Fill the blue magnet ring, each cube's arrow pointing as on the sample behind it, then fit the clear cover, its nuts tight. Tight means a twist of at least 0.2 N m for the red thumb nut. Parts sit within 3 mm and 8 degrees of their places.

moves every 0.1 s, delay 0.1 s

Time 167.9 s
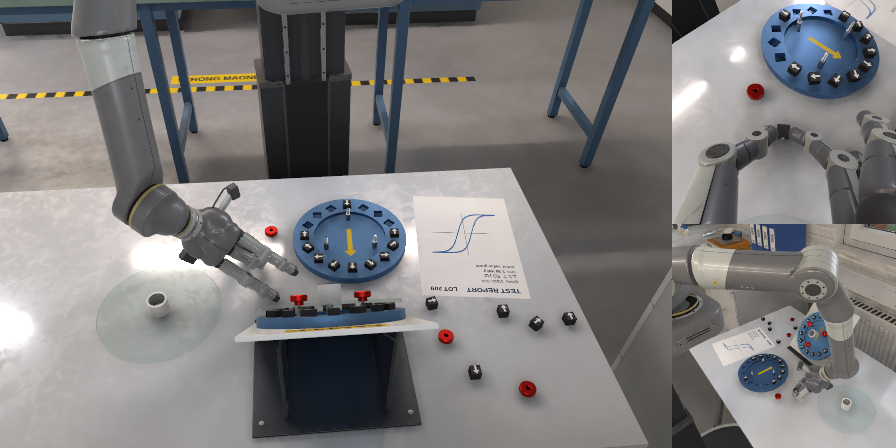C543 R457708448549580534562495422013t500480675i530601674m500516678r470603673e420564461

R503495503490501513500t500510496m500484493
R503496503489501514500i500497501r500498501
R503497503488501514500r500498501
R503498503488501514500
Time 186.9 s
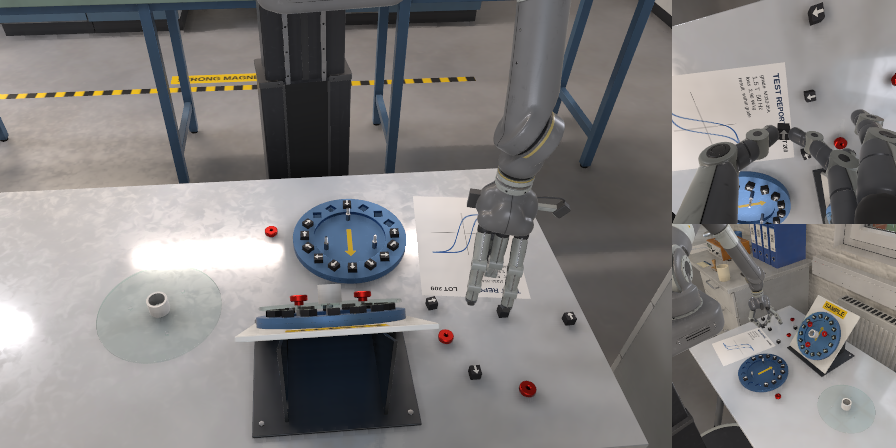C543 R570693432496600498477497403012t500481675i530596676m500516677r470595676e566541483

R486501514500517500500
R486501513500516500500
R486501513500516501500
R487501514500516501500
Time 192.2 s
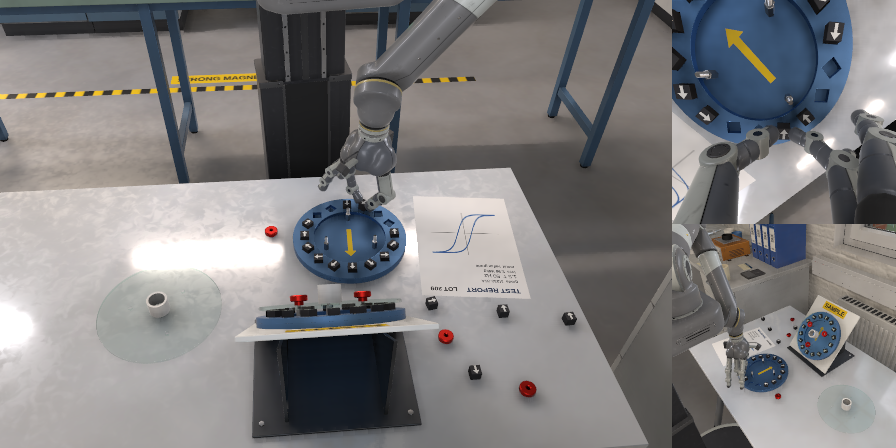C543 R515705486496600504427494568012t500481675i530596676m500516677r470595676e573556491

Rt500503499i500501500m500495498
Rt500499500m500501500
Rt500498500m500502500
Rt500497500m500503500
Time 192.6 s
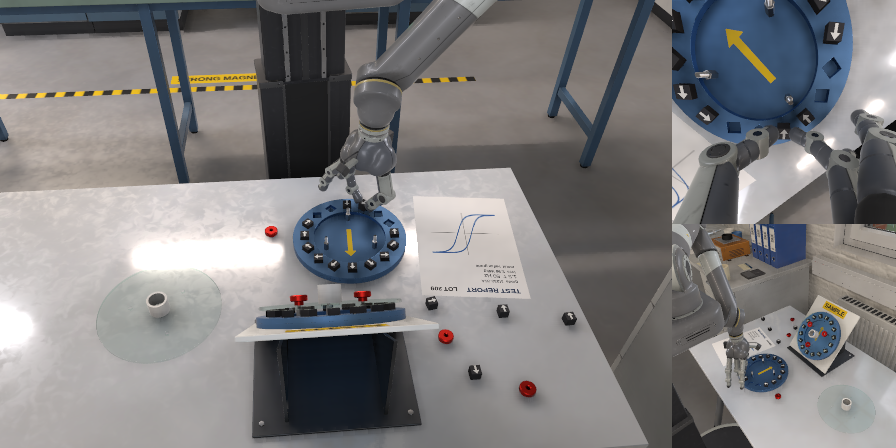C543 R515705486496600504427494568013t500481675i530596676m500517678r470595676e573556491

Rt500497500
Rt500497500i500514492m500503500r500514493
Rt500497500i500521487m500503500r500517491
Ri500520487r500520488
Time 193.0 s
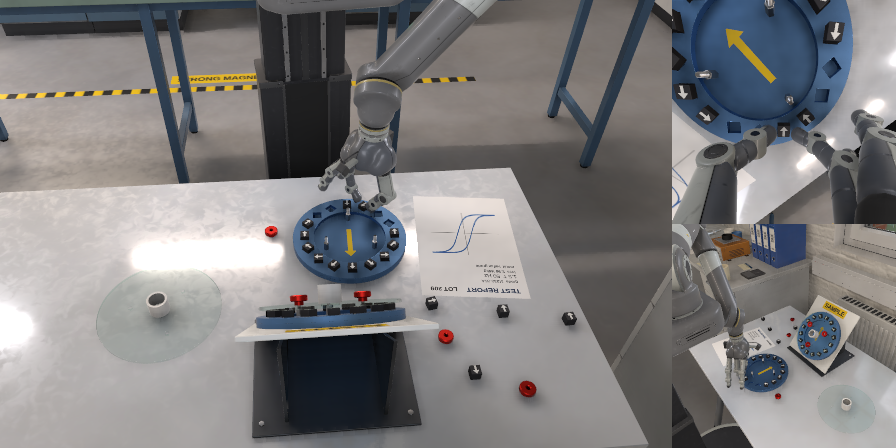C543 R515705486496600504427494568019t500478675i530598675m500520678r470597675e573556491

Rt500498501i500515489r500517488
Ri500510492r500513490
Ri500507494r500509493
hold
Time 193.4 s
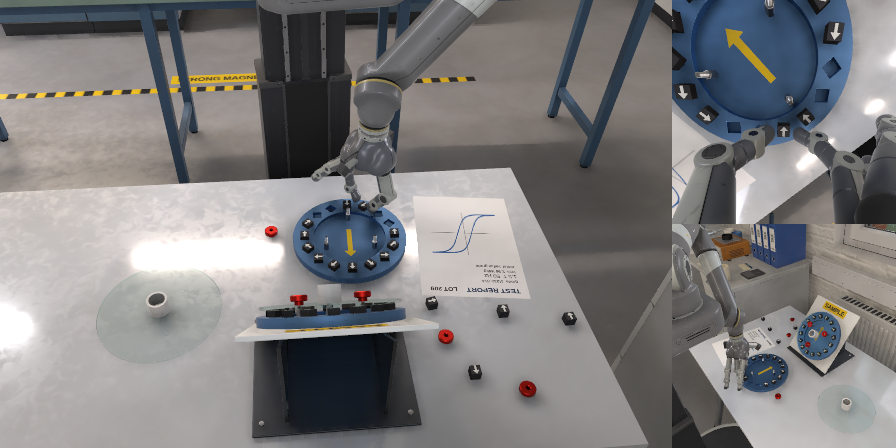C543 R515705486496600504427494568024t500475676i530620661m500522678r470620661e573556491

R499499500t500498500i500502498m500503501
R499491500
R500482499501498500500
R505477496500492500500m500501500
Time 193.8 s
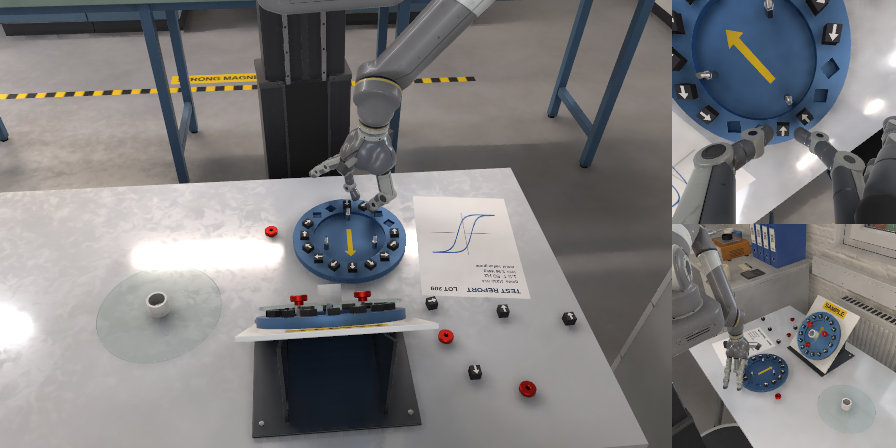C543 R514703486496600504427494568027t500474676i530624657m500524678r470625657e573554491

R510478492500487500500
R515484489500484500500
R517491487500483501500
R518496487500483501500
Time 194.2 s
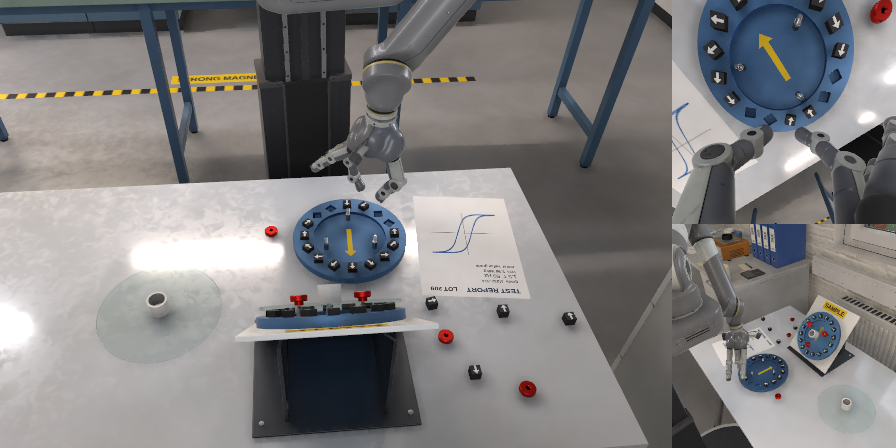C543 R519694483496600504416494554029t500473676i530624657m500525678r470625657e572543494

R518499488500484500500
R517501488500484500500
R518501487500483500500
R517501488500483500500
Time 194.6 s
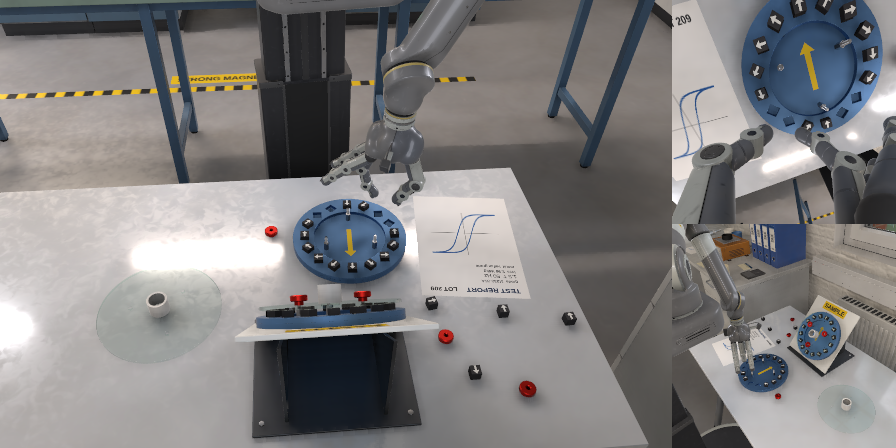C543 R527694477494600502405493531029t500473676i530624657m500525678r470625657e573539498

R515500489500484500500
R515501489500484500500
R514501489500483500500
R514501490500483500500
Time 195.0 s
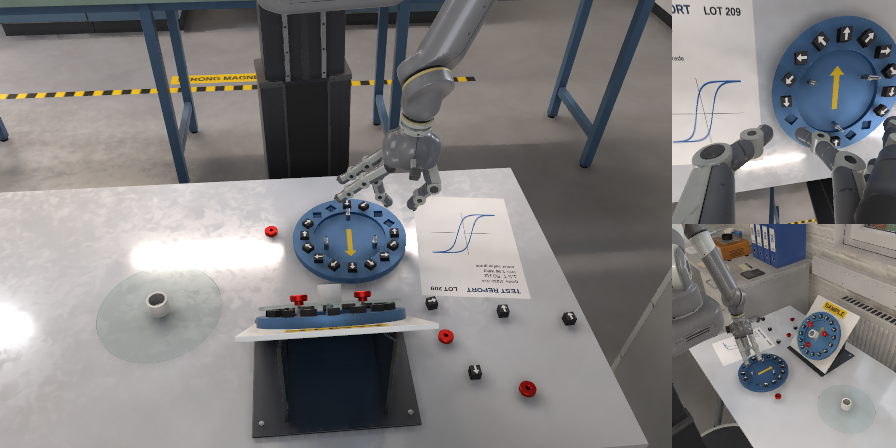C543 R534694472493600501400493505029t500473676i530624657m500525678r470625657e573538499

R514500491500484500500
R514500490500484500500
R513500489500484500500
R513500489500484500500
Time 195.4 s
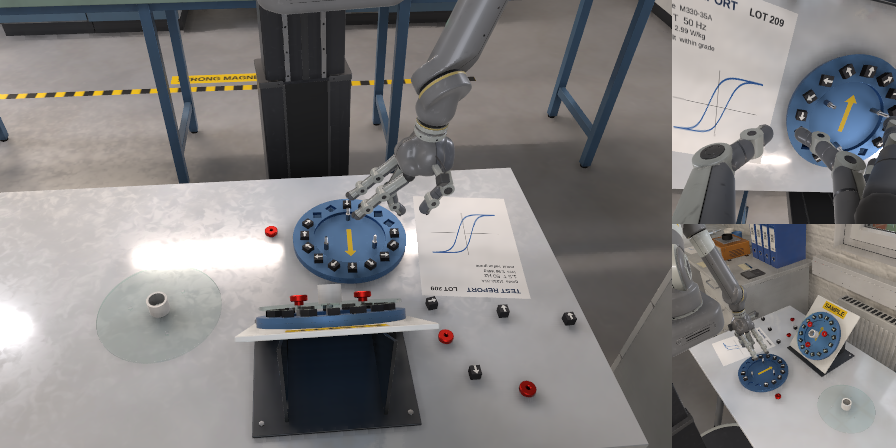C543 R540694468493600499402493480029t500473676i530624657m500525678r470625657e574538501

R513500490500483500500
R514500490499483500500
R513500490499484500500
R513500491500484500500
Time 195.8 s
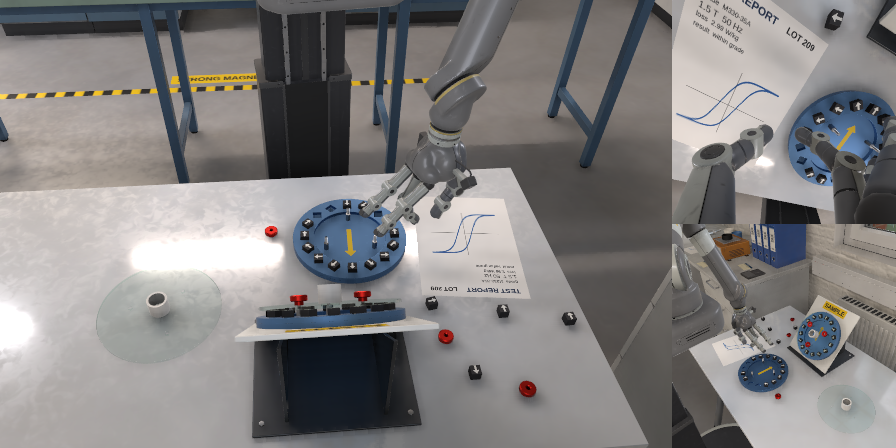C543 R546694463493600497411493455029t500473676i530624657m500525678r470625657e574538502

R513500492501484500500
R513500491500483500500
R513500491500483500500
R513500491500484500500
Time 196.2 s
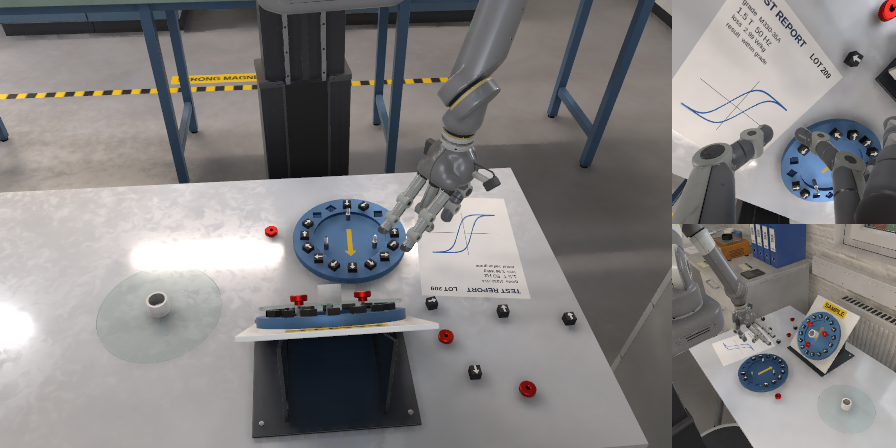C543 R552694459494600496425493434029t500473676i530624657m500525678r470625657e574538503

R512501490500484500500
R512501490500484500500
R512501490500484500500
R511500490500483500500
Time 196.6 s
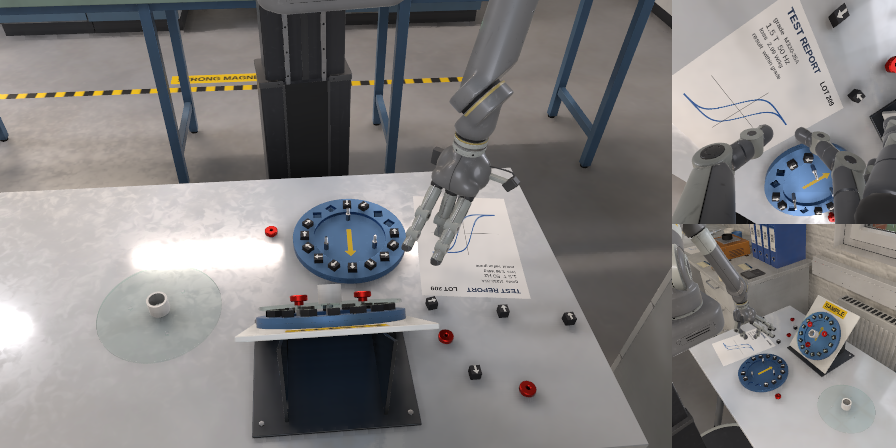C543 R558695455494600495444493417029t500473676i530624657m500525678r470625657e574539502

R510500491500483500500
R511500491500484500500
R512500490500484500500
R512500490500484500500
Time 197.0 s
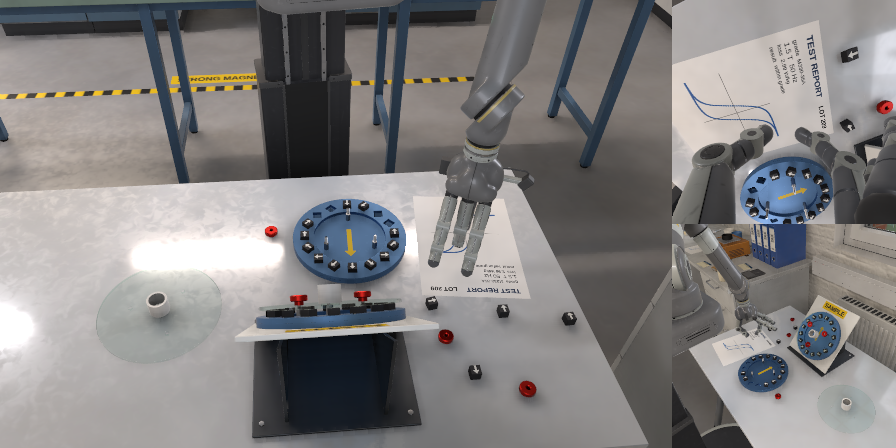C543 R563695451496600494467492406029t500473676i530624657m500525678r470625657e574539500

R512500491501483500500
R512500490501483500500
R511500489500484500500
R511500489500484500500e500503497
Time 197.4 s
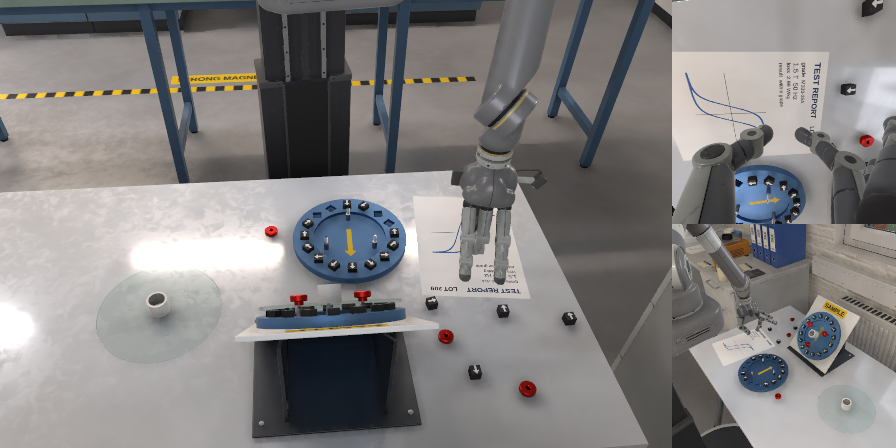C543 R568695447497600494493493400029t500473676i530624657m500525678r470625657e573540498

R511499489500484500500
R512499490500484500500
R513500490500483500500
R513500490500483500500
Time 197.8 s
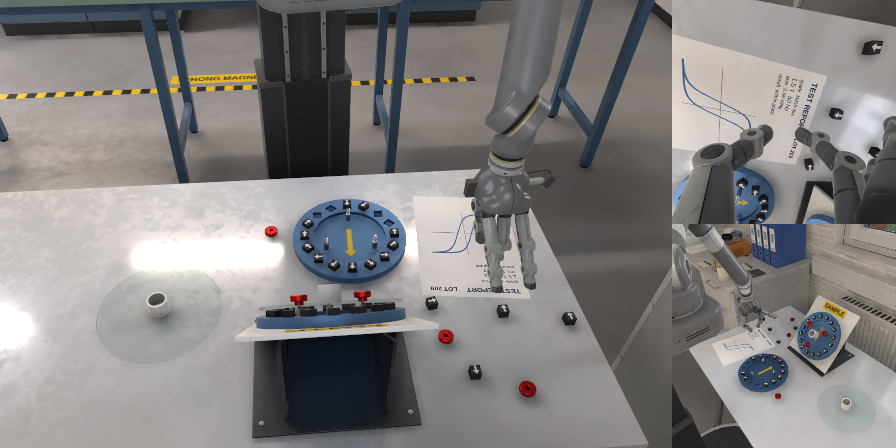C543 R573695443498600493518494402029t500473676i530624657m500525678r470625657e573541496

R512500490500484500500
R512500489500484500500
R512500489500484500500
R512500489500483500500
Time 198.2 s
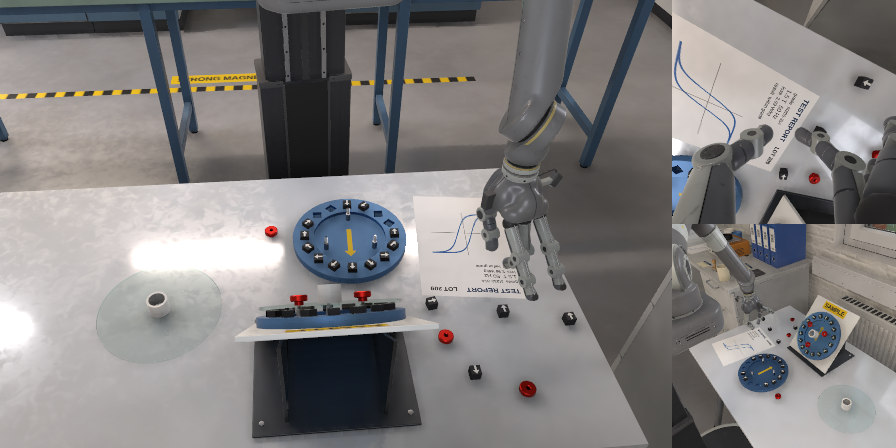C543 R579695438500600493543494410029t500473676i530624657m500525678r470625657e572543493

R513500489500483500500
R513500489501484500500
R512499489501484500500
R513500488500484500500e499508496
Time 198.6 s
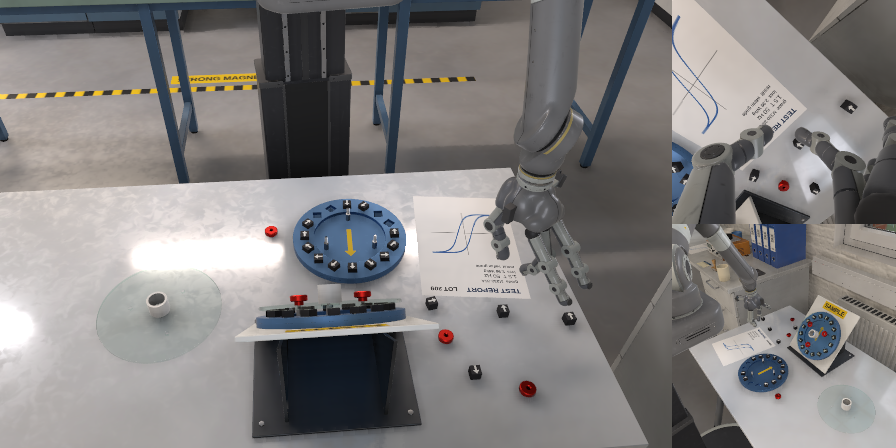C543 R584695434501600494564495424029t500473676i530624657m500525678r470625657e571545489

R514500486500484500500e500510496
R513500487500483501500e498508493
R513499487500483500500e497507491
R513501488500484500500e497509492
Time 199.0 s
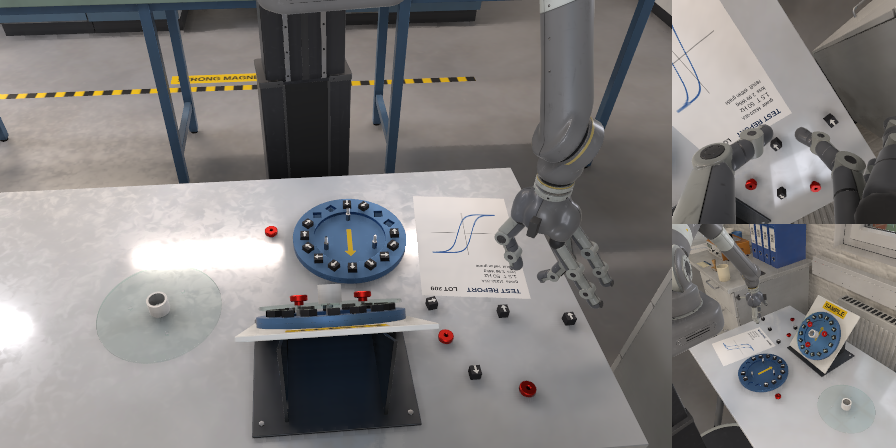C543 R590695428501600495582496443029t500473676i530624657m500525678r470625657e570548487

R515500487500484500500e497510491
R516499486501484500500
R516498485500484500500
R515500485500483500500
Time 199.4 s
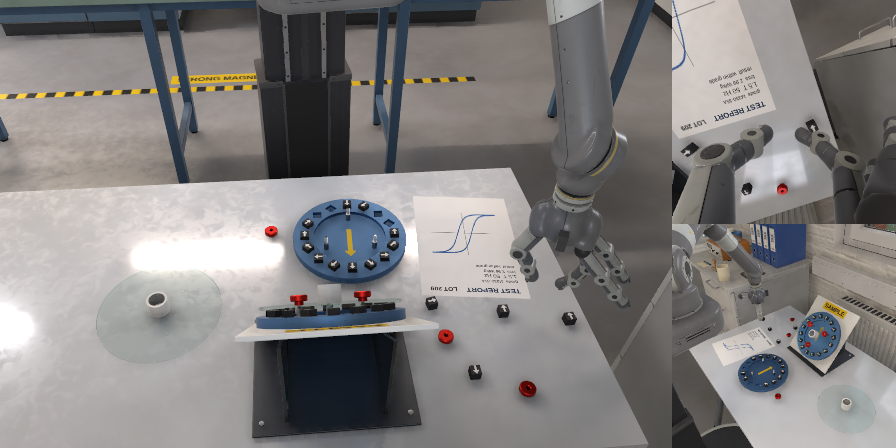C543 R596695422502600496594497465029t500473676i530624657m500525678r470625657e569553483

R514500486500484500500
R508501491500491500500
hold
hold
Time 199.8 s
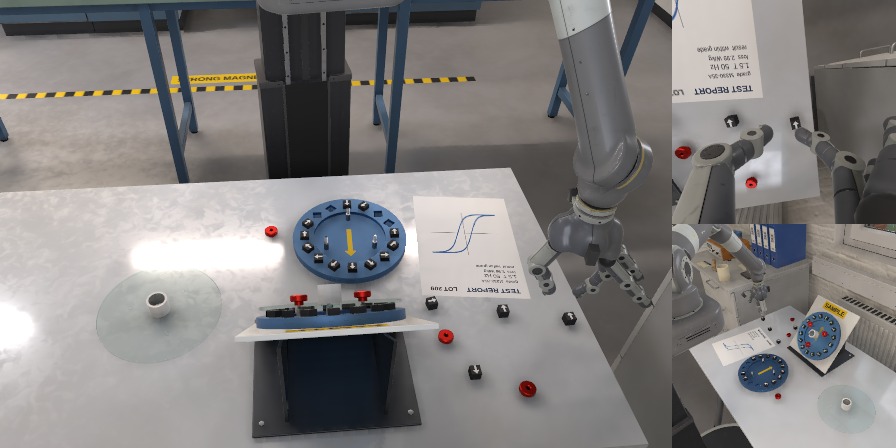C543 R601695417502600497599497486029t500473676i530624657m500525678r470625657e567558479

hold
R507504493500493500500
R515508487501486500500
R513514489501484500500
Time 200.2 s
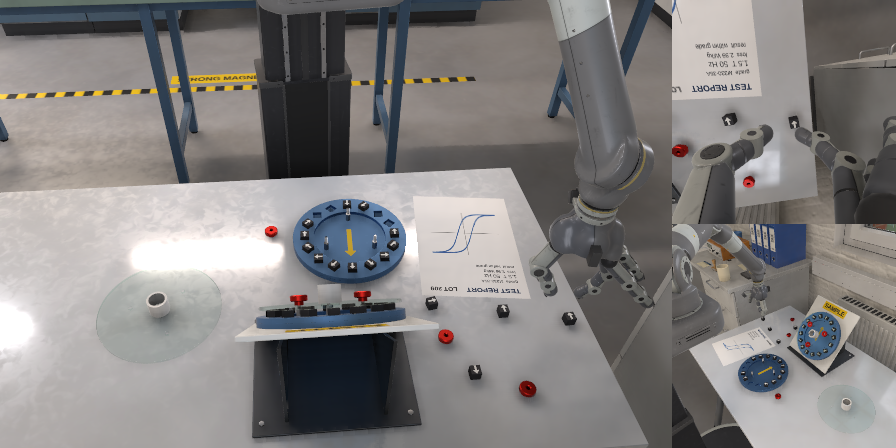C543 R603696416503600497599497490029t500473676i530624657m500525678r470625657e567560478

R508519494500485500500
R503520498500490500500
R502518500500494500500
R501515500
